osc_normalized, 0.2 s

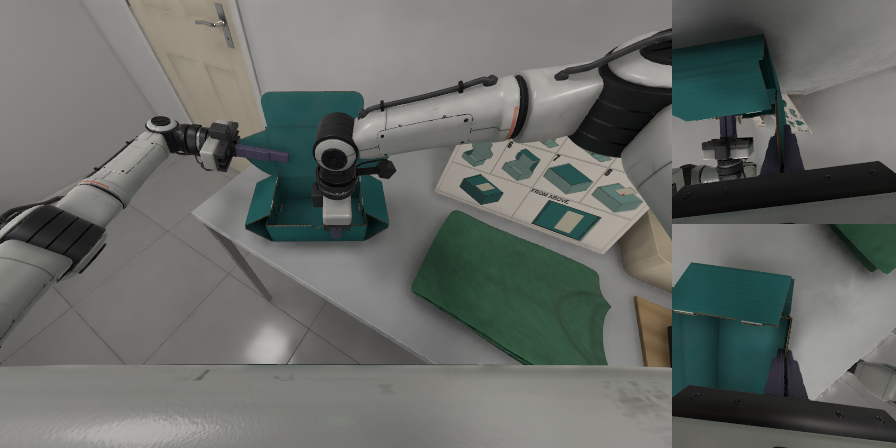R 441 -1 51, 9 0 -100, -100 -1 -9, 2. L 598 127 150, 1 -98 -21, 100 1 0, 2. Base. Head 0 54. Camera 143 0 497, 58 0 -81, 0 -100 0

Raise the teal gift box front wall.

[0.002, -0.003, -0.004, 0.002, -0.008, -0.008, 0.34, 0.002, -0.002, 0.003, 0.000, 0.000, 0.000, 1.00, 0.000, 0.000, 0.000, 0.000, 0.000]
